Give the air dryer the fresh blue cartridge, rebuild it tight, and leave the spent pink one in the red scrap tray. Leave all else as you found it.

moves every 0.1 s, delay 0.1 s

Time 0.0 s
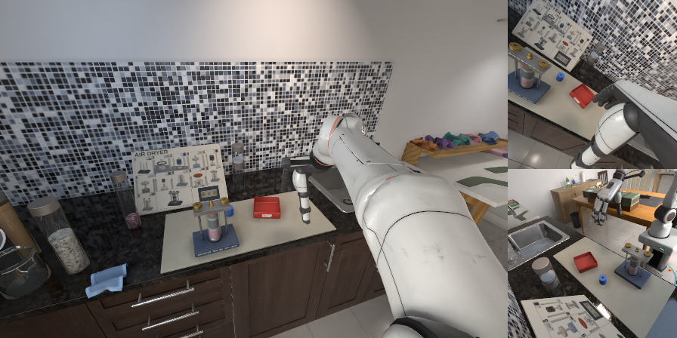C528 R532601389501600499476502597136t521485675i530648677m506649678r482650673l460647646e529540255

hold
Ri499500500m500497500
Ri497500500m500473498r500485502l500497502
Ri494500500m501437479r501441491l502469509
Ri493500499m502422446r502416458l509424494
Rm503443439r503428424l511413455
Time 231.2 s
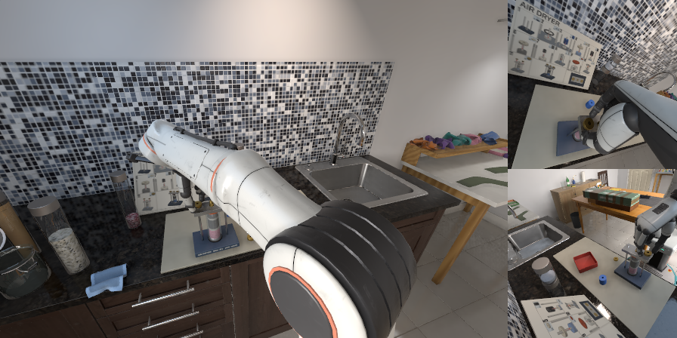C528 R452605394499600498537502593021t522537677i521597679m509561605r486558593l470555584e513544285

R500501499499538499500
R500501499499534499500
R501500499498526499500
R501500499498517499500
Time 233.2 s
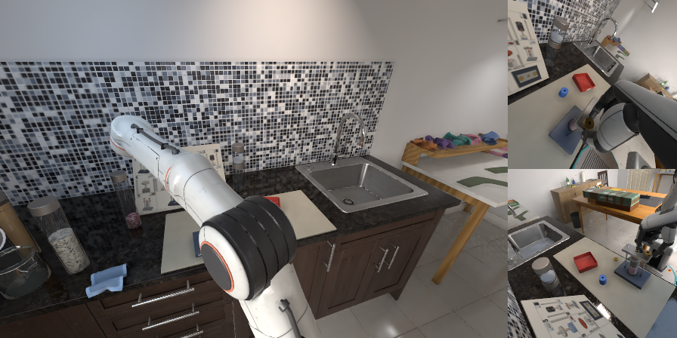C527 R452601393499600498587502549015t522541677i522593678m509561605r486558593l470555584e498548299

Rt500504500i500494500
Rt500504500i500494500
R502499500500499500500t500502499i500495498
R502499500500496500500t501509497i502489496m500501497r500500497l500501498
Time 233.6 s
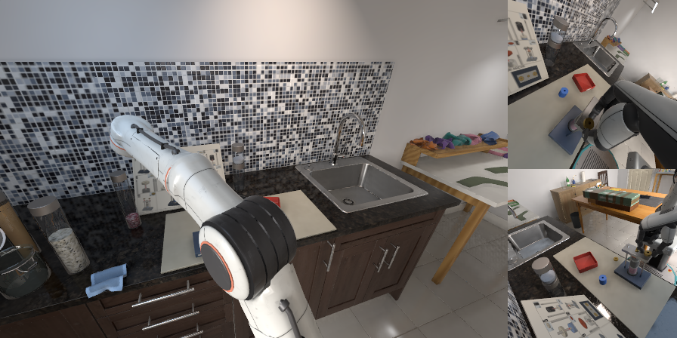C528 R452606394499600498587502550011t521543677i521590679m509561605r486558593l470555584e498553299

R502499499500492500500t502516495i503484494m500499495r500500496l501500496
R501498499500484501500t502518495i503483495m500500495r500500496l501501496
R501498499500476501500m500500495r500500496l501501496
R501498499501469501500m500500495r500500496l501501496
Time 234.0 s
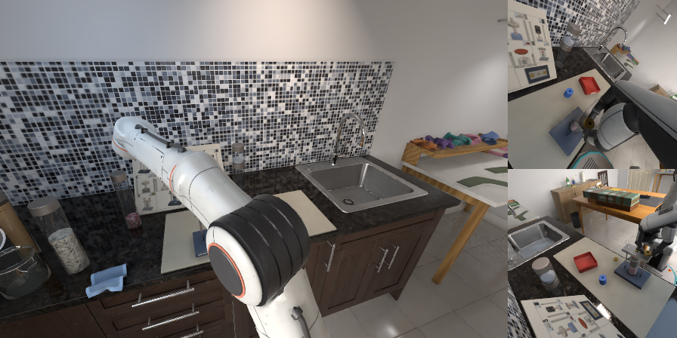C527 R452601393500600497573502569010t521544676i522589678m509562600r486557589l471556580e503544293

R501498499501466501500r500501496
R501498499501465501500m500500496r500501496l500501497
R501498500501464501500m500500496r500501496l500500497
R501498499501464502500m500500496r499501496l500501497
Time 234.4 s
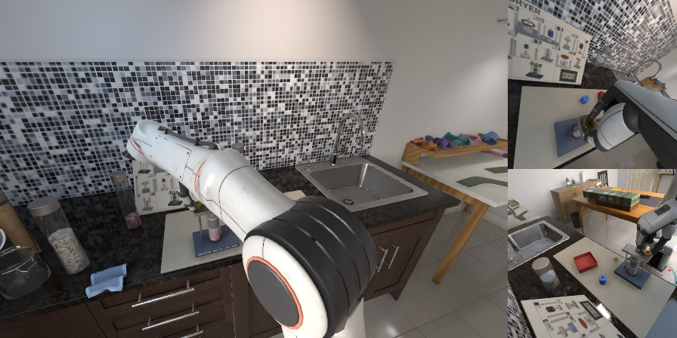C528 R452606394502600497527503596010t521544676i522588678m510562594r486558584l470557576e515543284

R501498499501464502500m500501496r499501496l500501497
R501498499501466502500
R501498499501468502500m500502498r500502498l499501499
R501498499500469502500
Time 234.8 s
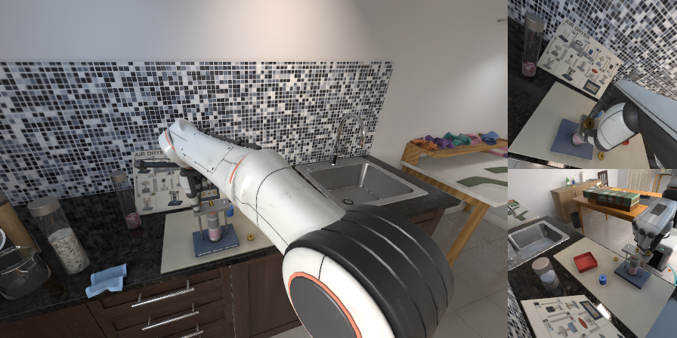C528 R452606394503600498475503597011t521544676i522589678m510563590r486559580l469558573e522541278

R501498499500470502500
R501498500500471502500
R501498500500473502500
R501499499500473502500
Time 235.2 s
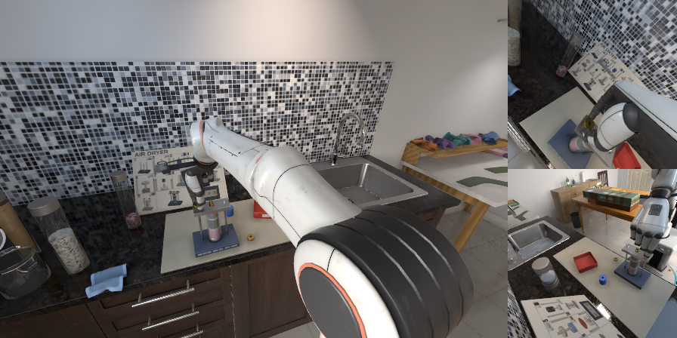C528 R452606394504600499440503580011t521544676i522589678m510564590r486560580l468559573e524541279

R500498499500471501500
R500498500499470501500
R501498500499471501500
R501498499499472501500
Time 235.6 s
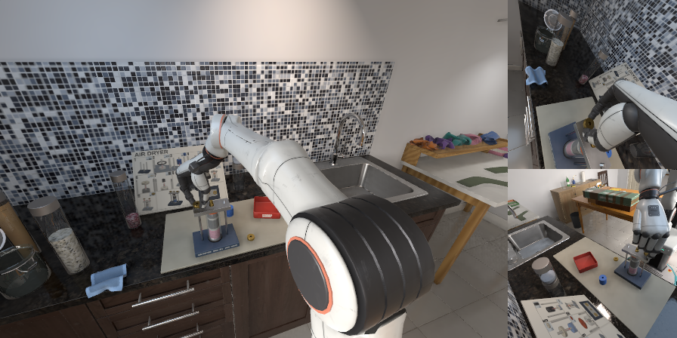C528 R451606394503600501411503546011t521544676i522588678m510564590r486560580l468559573e522542285

R501498499499476501500
R501498500498484501500
R501498499499490501500
R501499499
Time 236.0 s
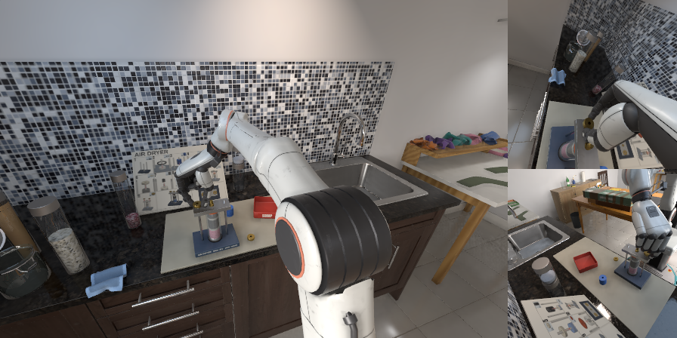C528 R451606394502600502401502517011t522544676i522588678m510564590r486560580l468559573e520545295

R501498499499499500500
hold
hold
hold
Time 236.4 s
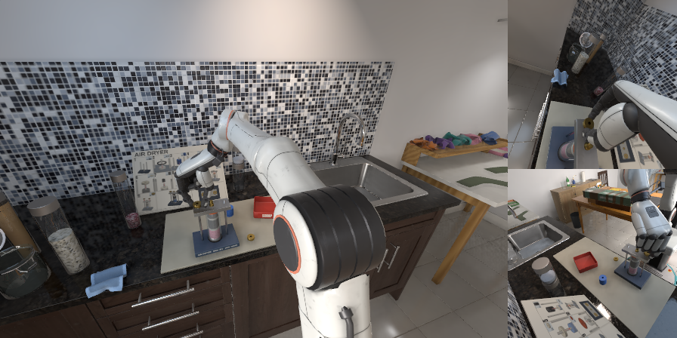C528 R451606394502600501401502515011t522544676i522588678m510564590r486560580l468559573e520546296

hold
hold
R500498499
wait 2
Rt501510497i501490497
Rt500502500i500498500
Rt500499500i500501500
Rt500499500i500502500
Rt500499500i500502500
Rt500498500i500503500
Rt500496500i500505500m500500503r500499502l500499502
Rt500495500m500496506r500499505l502496504
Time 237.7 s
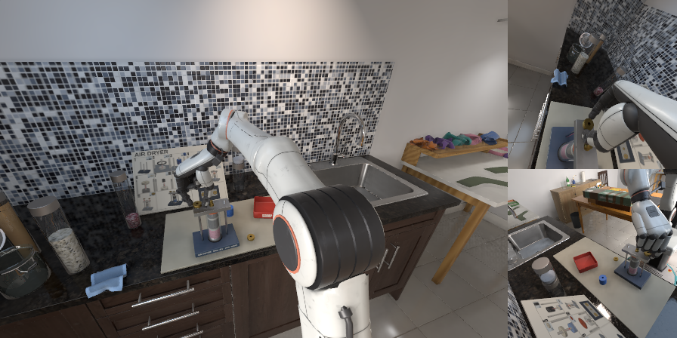C528 R451605394502600501401502515017t522540677i522592678m510564590r486560580l468559573e520546296

Rt500497500i499503500m499498509r500496507l501498507
Rt500499500m499499505r500498508l501499504
R502499499500502500500m500500503r500500506l501500503
R502499499500506500500m500500503r500500506l501500502
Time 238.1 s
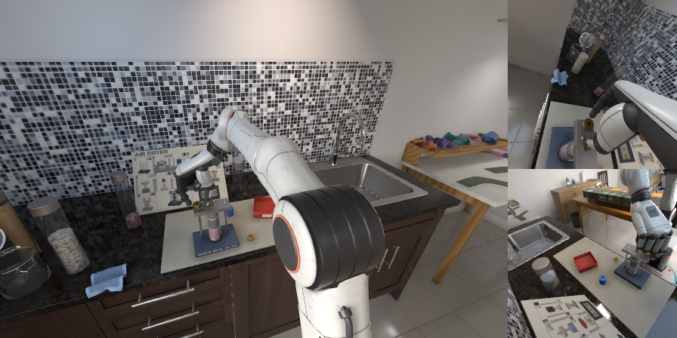C528 R451606394502600501401502515021t521536677i522596678m509561598r486557588l469556579e520546297

R501499498500512500500r500500503l500500502
R501498498501521500500m500500503r500500503l500500502
R501498498501527500500m500500503r500500502l500500502
R501498498501529500500m500500503l500500502
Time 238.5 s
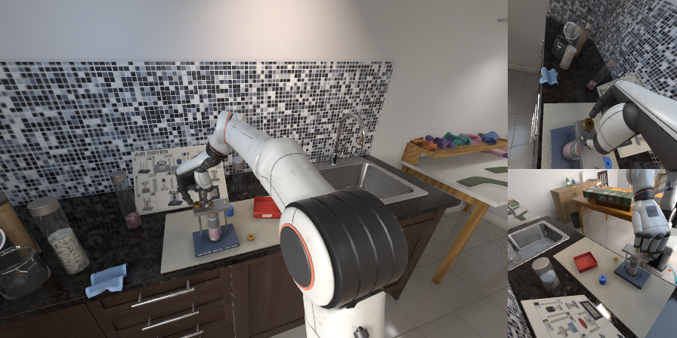C528 R451606393502600499410502544021t521536677i521596678m509560601r486557593l469556582e522543288

R501499499501530500500m499500503l500500503
R501498499501530500500m499501503
R501498499502528500500l501500502
R500498499502528499500
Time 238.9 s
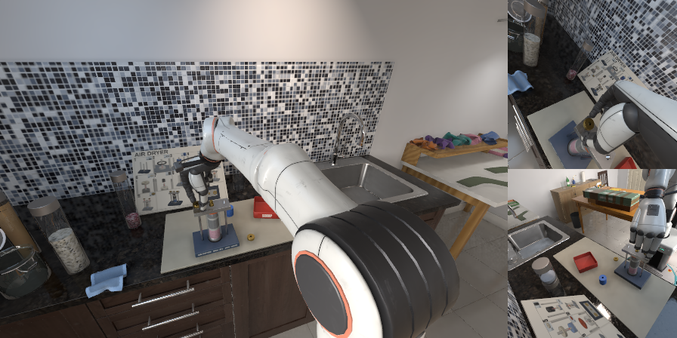C528 R452606394502600498434503575021t521536677i521596678m509561604r486557594l469556584e523541281

R500498498501528499500m500501501
R500498498501528499500
R501499499501528499500
R501499499501531499500
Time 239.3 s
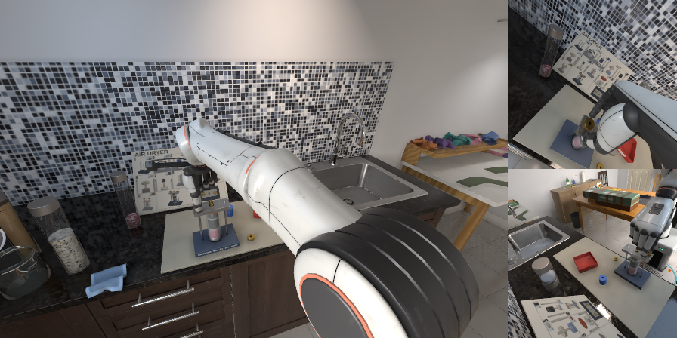C528 R452605394501600498477502597021t521536677i521596678m509561605r486557594l470556585e523541277

R501499499500535499500
R500499499500537499500
R500499500500539498500
R501499499500540498500
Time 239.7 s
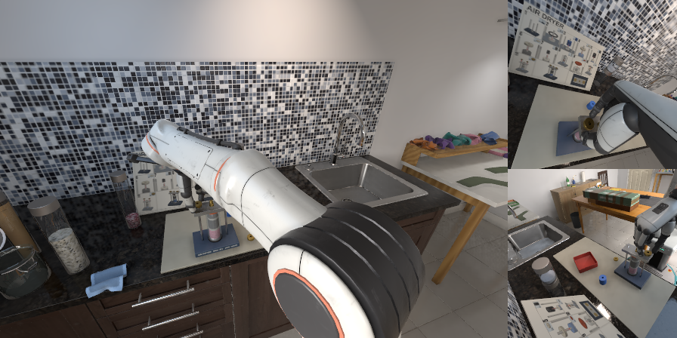C528 R452605394499600498533502594021t521536677i521596678m509561605r486557594l470556585e515543283

R501500499499540498500
R500500499499537498500
R500501499499533499500
R500501499498524499500
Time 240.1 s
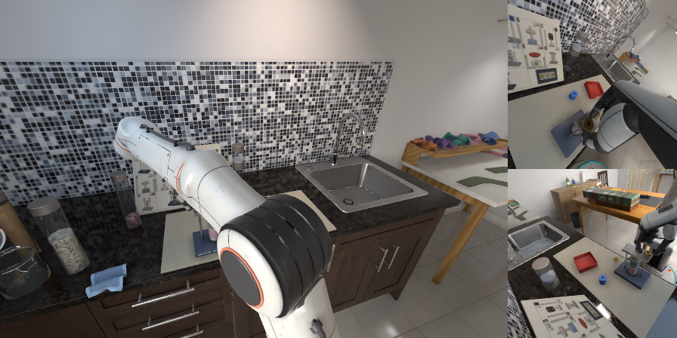C528 R452605394498600499579502562021t521536677i521596678m509561605r486557594l470556585e502549295

R501500499498515499500
R502500499499508499500
hold
R501499499
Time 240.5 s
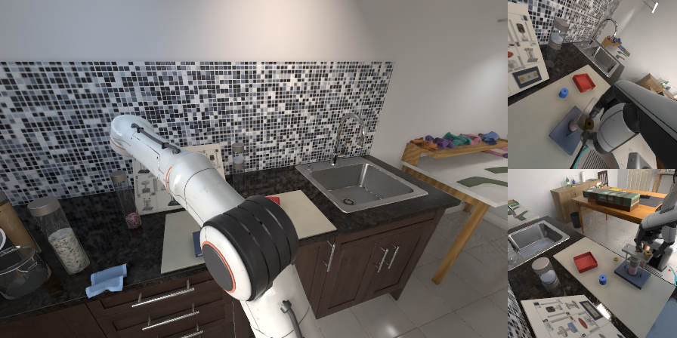C527 R452600393499600499587502550021t521536677i521596678m509561605r486557594l470556585e498548298

hold
Rt500502500i500498500
Rt500506500i500495500
Ri500494500
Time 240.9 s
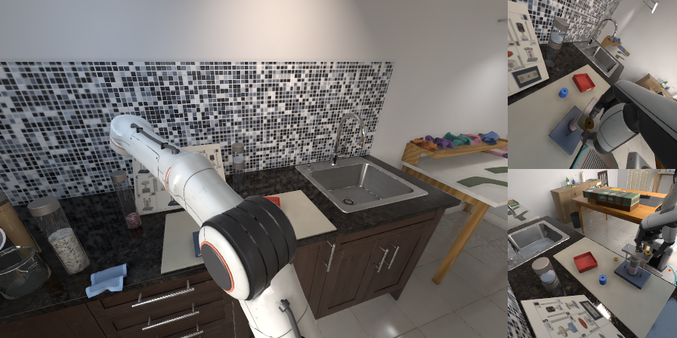C527 R452600393499600498587502550019t522538677i522595678m509561605r486557594l470556585e498548298

Rt500505500i500494500
Rt500505500i500494500
Ri500499500
Rt500503499i500494499r500500499l500500499
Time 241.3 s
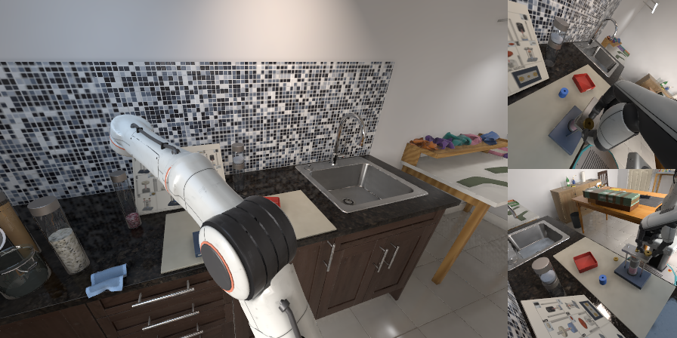C528 R452605393499600498587502550012t522543677i522591679m509562605r486557594l470556585e498553299

Rt501510497i502488496m500500496r500500496l500500497
Rt501516495i503481494l501500496
R502499499500498500500t501517495i503481494m500500495r500500496
R501499499500493500500t501517495m500500495r500500496l501501496
R501498500500486500500r500500496
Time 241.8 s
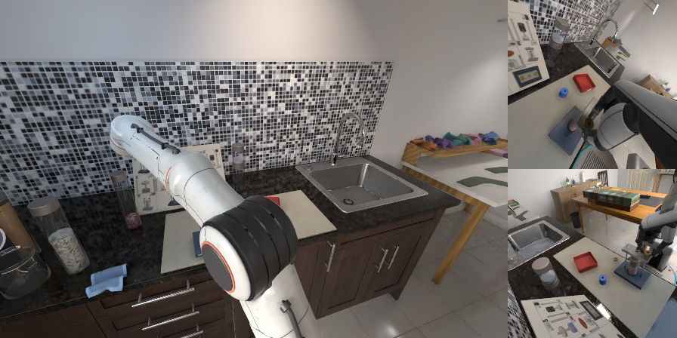C528 R452606393500600498584501554010t521544676i522589678m509562600r486557589l470556580e499552298

R501498500500478501500m500500496r500500496l501501497
R501498500500471501500t502517495m500500496r499501496l500501497
R501498499501467501500
R501498499501466501500m500500496r499501496l500501497
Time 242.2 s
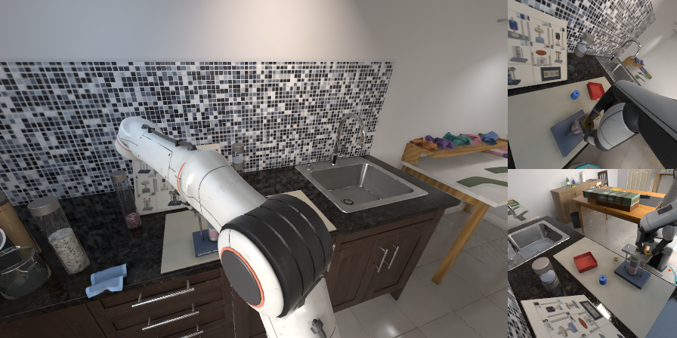C528 R452606394501600496561502579010t521544676i522589678m509562595r486557585l470558577e505547292

R501497500501465502500t503517495m500500496r500501496l500501497
R501497500501464502500
R501497499501464502500m500501497r500502498l500501498
R501498499501465502500
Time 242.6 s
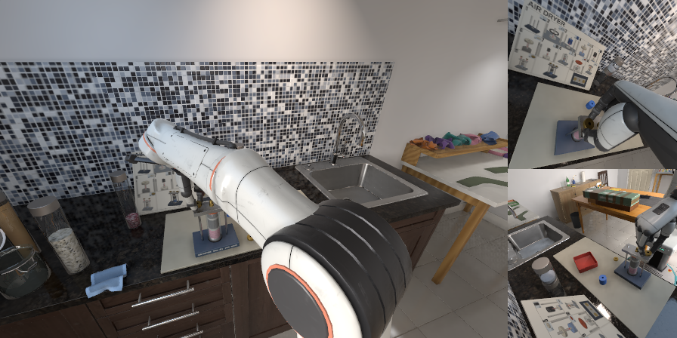C528 R452605394503600497511503599010t521544676i522589678m509562591r486558581l469559573e517542282

R501498499501466502500
R501497499500469502500m500501499r499502499
R501497500500471502500
R500498500500472502500
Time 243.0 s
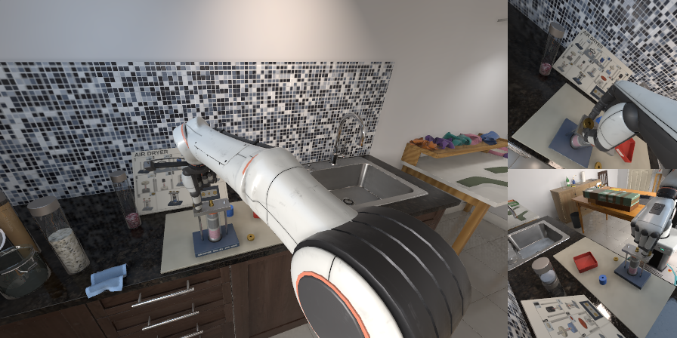C528 R452605394504600498461503592011t521544676i522589678m509564589r486560580l469559573e523541278

R501497499500472502500
R501498499500472502500
R501498500500471502500
R501498500499470501500
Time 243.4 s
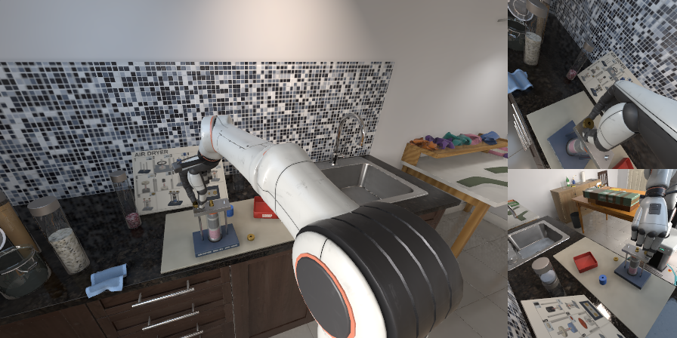C528 R451605394503600500425502567011t521544676i522589678m509564589r485561579l469560573e524541281

R501498500499470501500
R501499500499472501500
R501499499499475501500
R501499499498483501500
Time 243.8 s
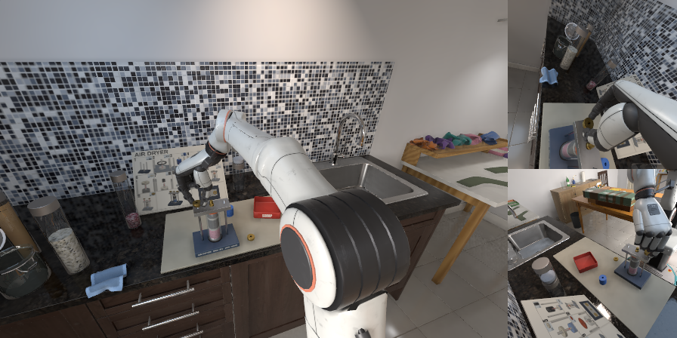C528 R451604394502600502403502523011t522544676i522589678m509564589r485561579l469560573e521544293

R501500499498490500500
hold
hold
Rt502513497i502485496
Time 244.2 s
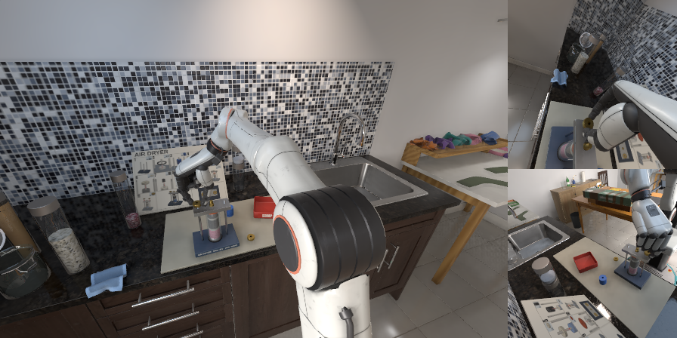C528 R451605394502600501401502515011t522544676i522589678m509564589r485561579l469560573e520546296

Rt501508498i501491498r500501499l500500499
Rt501507498i501492498
hold
R501497498l501500500
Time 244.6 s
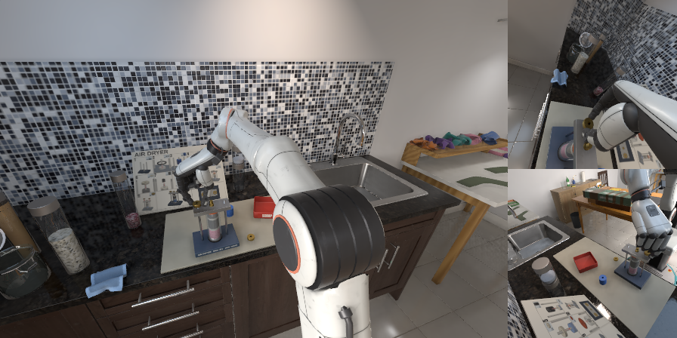C528 R451605394502600501401502515012t522543676i522589678m509564589r486561579l468560572e520546296

R501496498
R501495499
R501495499
R501494499
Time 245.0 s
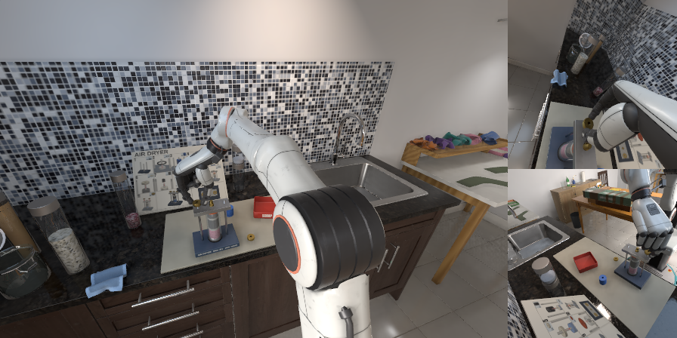C528 R451604394502600501401502515012t522543676i522589678m509564589r486561579l469560572e520546296

R501494499
R501495499t500509498i501490497
Rt501511498i502488497
Rt501513497i502487496
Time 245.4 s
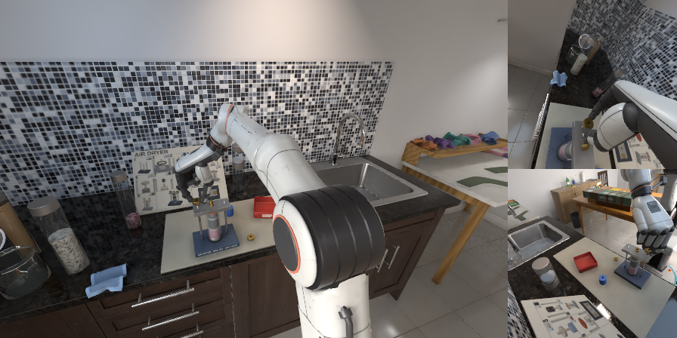C528 R451602394502600501401502515012t522543676i522589678m509564589r486561579l469560572e520546296

Rt501515496i502485496
Rt501518495i502483495
R501496499i503483495
R502493499
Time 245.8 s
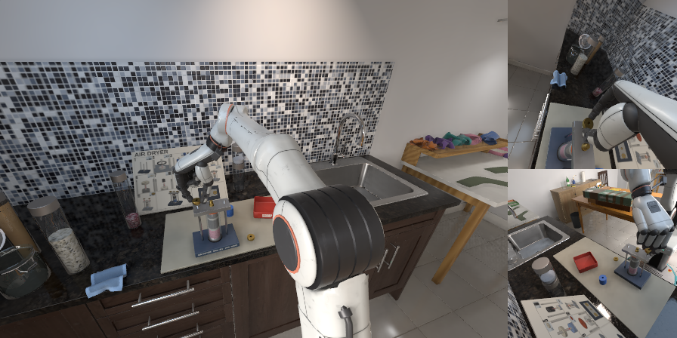C528 R451602394502600501401502515011t522544676i522588678m509564589r486561579l469560572e520546297

R504487500500501500500
R508482501500503500500
R517485502500507500500
R526492503500512500500
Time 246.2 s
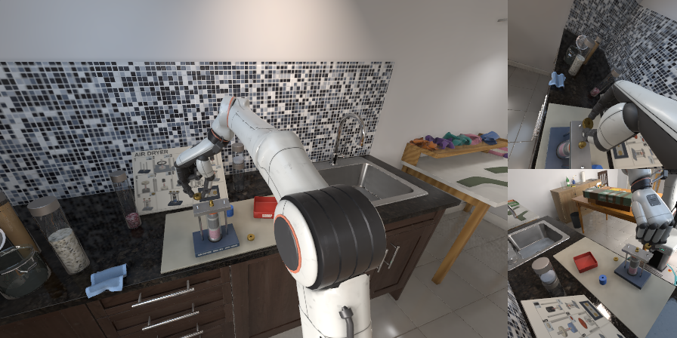C528 R455596394503600501402502520011t522544676i522589678m509564589r486561579l469560572e521545295

R531497504500515500500
R532499504501515500500
R531499504501515500500
R530498504500515500500
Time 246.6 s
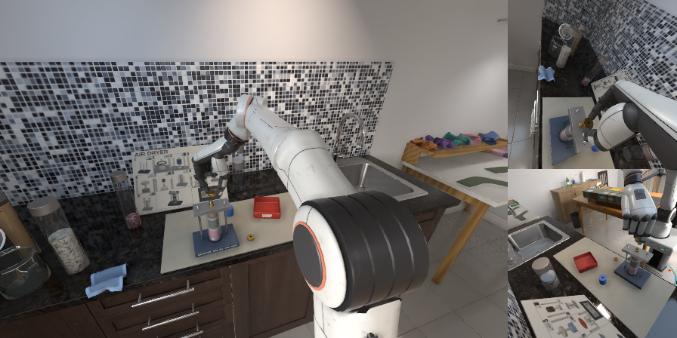C528 R467595396502600500408502540011t522544676i522589678m509564589r486561579l469560572e525543289

R530498505500514499500
R531499505500514499500
R531499504501515499500
R532498504501515499500
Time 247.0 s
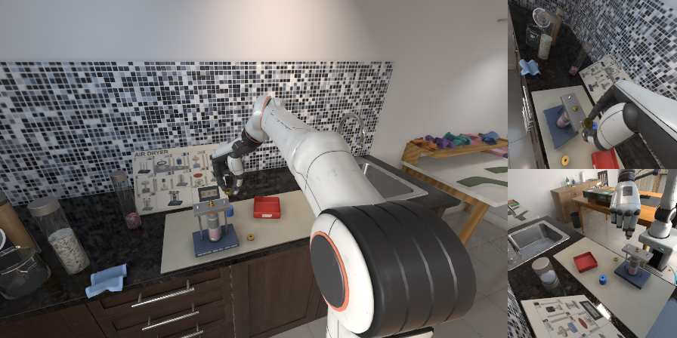C528 R480595399502600499420502559011t522544676i522589678m509564589r486561579l469560572e528541283

R531498504500514499500
R530499505500515499500
R529500505501515499500
R529501504501514499500
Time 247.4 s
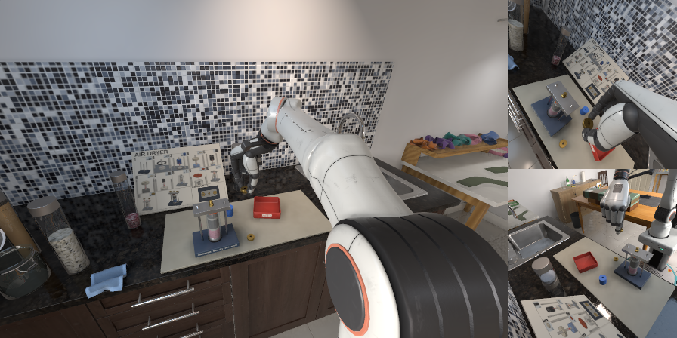C528 R493595402502600499436502576011t522544676i522589678m509564589r486561579l469560572e529540278

R527510503500514499500
R525522503500514499500
R517533502500512499500
R510540500501509499500
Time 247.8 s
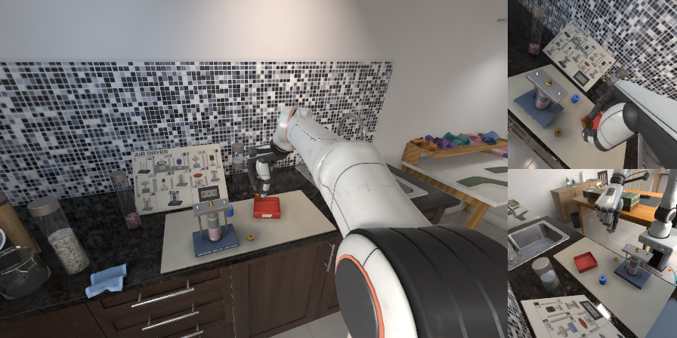C528 R505604404501600498455502589011t522544676i522589678m509564589r486561579l469560572e530540273

R504544499501507499500
R502545498501506499500
R502545498500505499500
R502545498500505500500
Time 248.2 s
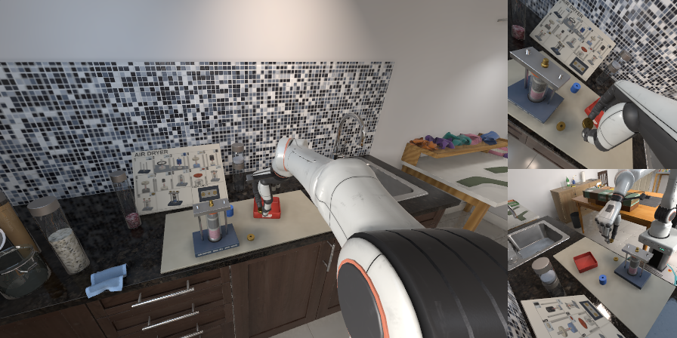C528 R507622404502600498463502593011t522544676i522589678m509564589r486561579l469560572e530540273

R501542499501504500500
R501540499
R500533499501501500500
R500527499
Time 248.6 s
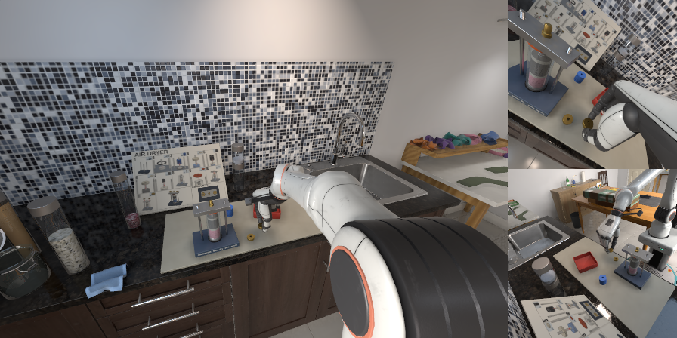C528 R508642404502600498468502595011t522544676i522589678m509564589r486561579l469560572e530540278

R500518499
R500510499
R500504499t502516496i502483495
Rt502511497i501488497
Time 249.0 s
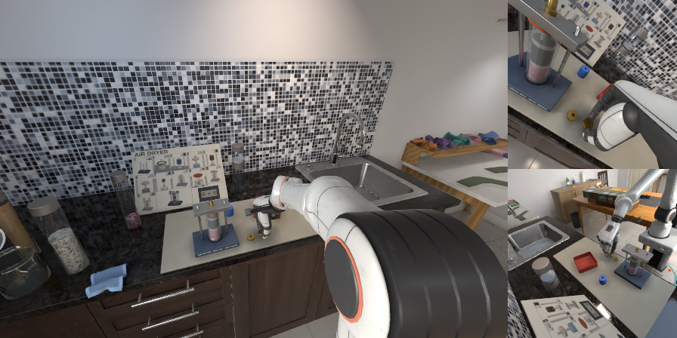C528 R507647404502600498468502595011t522544676i522589678m509564589r486561579l469560572e530541280

Rt502507498i501492498
hold
Rt500507498
hold
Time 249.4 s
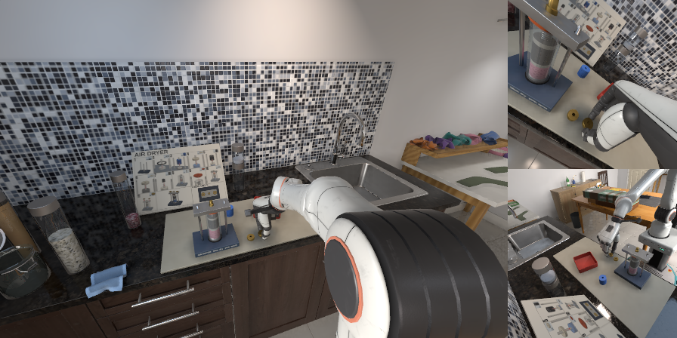C528 R507647404502600499468502595012t523543676i522589678m509564589r486561579l469560572e530541280

R500500499
hold
R500500500
hold
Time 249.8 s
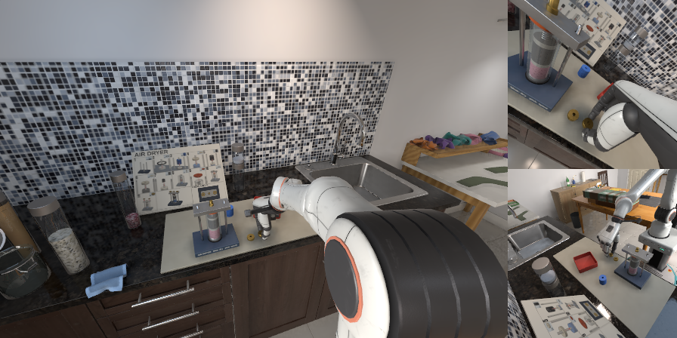C528 R507648404502600499468502595012t522543676i522589678m509564589r486561579l469560572e530541280

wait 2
R500500499
R501502499
R501502499
R501502499
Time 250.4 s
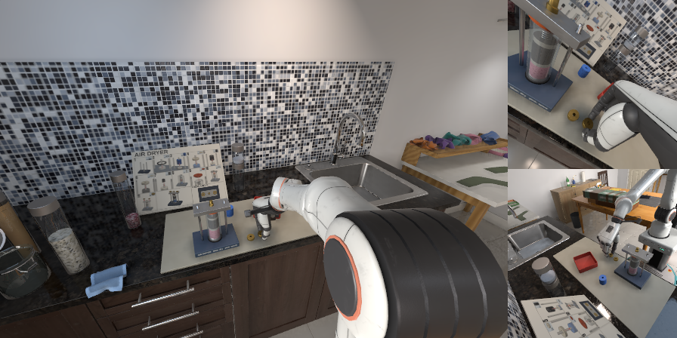C528 R507648404502600499468502595012t522543676i522589678m509564589r486561579l469560572e530541280

R500501499
R500501499
R500501499
R500502500
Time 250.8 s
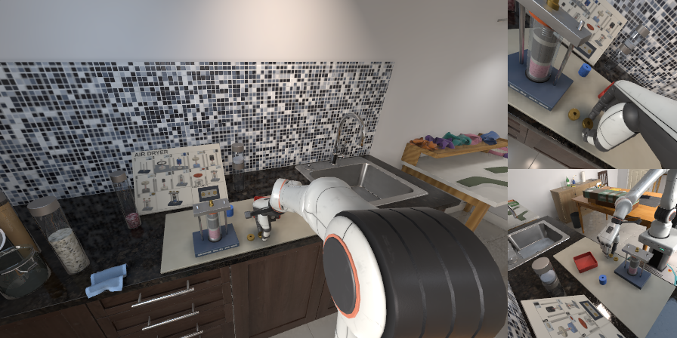C528 R507649404502600498468502595012t522543676i522589678m509564589r486561579l469560572e530541281

R500502500
R500499499t500510498i501490498
Rt500512497i501490497
hold
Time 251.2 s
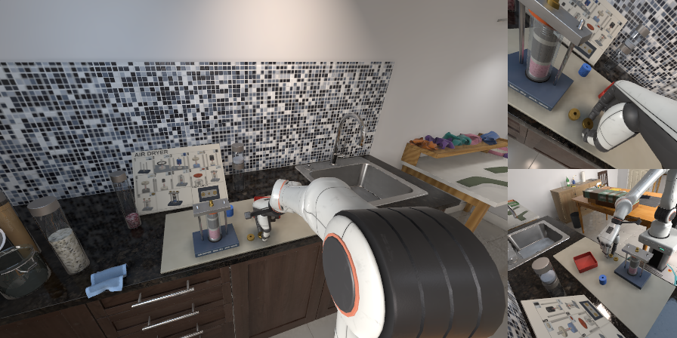C528 R507649404502600499468502595012t522543676i522589678m509564589r486561579l469560572e530541281

Rt501510498
hold
hold
Rt501508498i501493498
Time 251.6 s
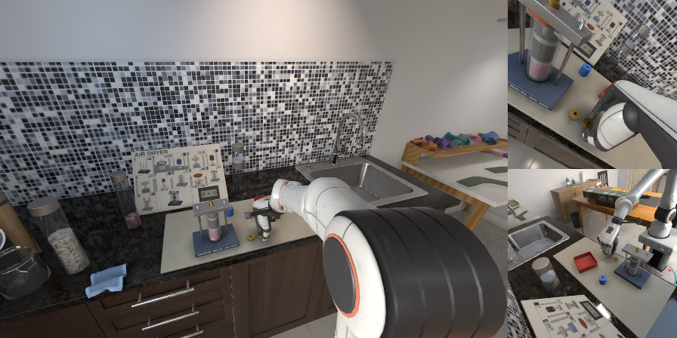C528 R507650404502600499468502595012t522543677i522588678m509564589r486561579l469560572e530541281

Rt500502499i500498499
Rt500499500i500501500
Rt500499500i500501500
Rt500498500i500502500
Rt500498500i500502500
Rt500494500i500507500m500500503r500499502l500499502
Rt500495500m500498507r500498506l500499504
Rm500496508r500495507l501497508
